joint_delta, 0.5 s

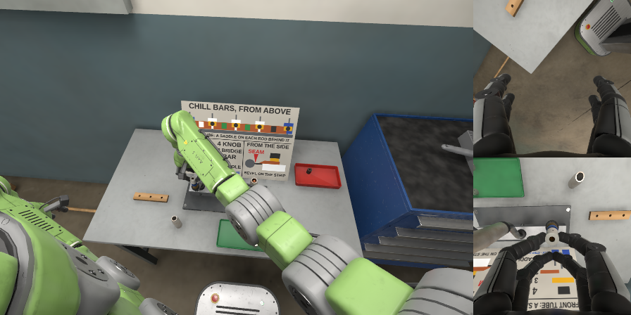R joints -44 37 22 39 139 121 92, 495 198 967, 0 0 -100, 0 100 0, 14, tips 18 -14 146, 18 15 146, -18 6 145, -18 -5 146. L joints 64 -31 81 64 118 150 95, 242 521 1019, 0 0 -100, -76 -65 0, 126, tips 18 74 147, 18 -74 146, -18 -74 147, -18 74 147. Torso joints 820. Base. Head 5 55. Camera 105 9 1656, 57 5 -82, 9 -100 0

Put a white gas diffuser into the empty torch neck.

R500503489499508486508486t500512495i500484494m500486493r500515493 Lt500500500i500501500m500500500r500500500 B500500500
